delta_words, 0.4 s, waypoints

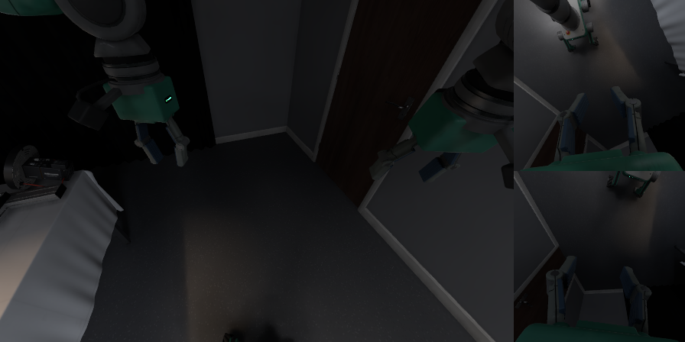R 245 209 230, 3 97 25, -100 1 8, 70. L -165 208 273, 0 100 -1, -99 0 14, 38. Base. Head 8 42. Camera 605, 0 66 75, 100 0 0

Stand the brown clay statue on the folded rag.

R away 1 tipaway 0 L away 1 tipaway 0 B544510587 E499499
